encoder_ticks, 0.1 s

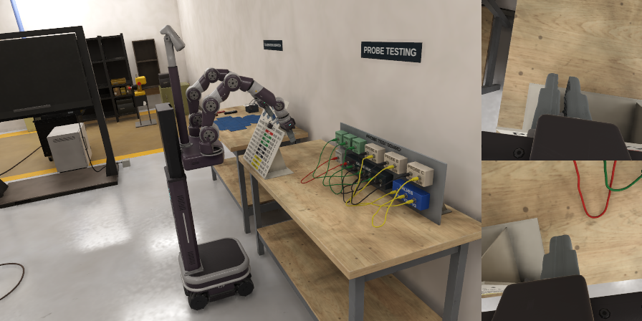R joints 14 11 27 91 9 33 -21, 508 -281 242, 32 1 -95, 2 -100 0, 0. L joints -6 0 39 81 -6 30 11, 549 145 296, 50 0 -87, 0 -100 1, 10. Torso joints 735. Base. Camera -265 -2034 867, 24 90 -35, 95 -29 -10
2206,2168,2360,3083,2148,2427,1804,0,1976,2049,2493,2972,1983,2389,2171,10,735,0,0,2048

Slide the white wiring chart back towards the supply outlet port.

2192,2118,2393,3164,2122,2403,1835,0,2041,2012,2475,3012,2049,2469,2057,10,735,0,0,2048
